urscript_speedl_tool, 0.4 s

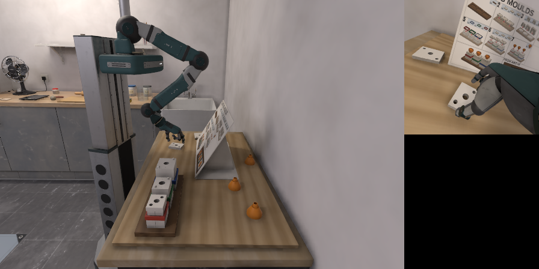R -140 471 1122, 9 94 34, 96 0 -27, 50, tips 15 3 125, 15 91 125, 6 44 74. Base. Camera 528, 1 36 93, 100 -2 0

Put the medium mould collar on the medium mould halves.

speedl(in_tool([-0.020, 0.001, 0.048, 0.00, 0.00, 0.00]), a=5)
rq_move(97)
set_thumb([0.000, 0.000, 0.000])
set_index([0.000, 0.000, 0.000])
set_middle([0.000, 0.000, 0.000])
set_base([0.000, 0.000, 0.000])
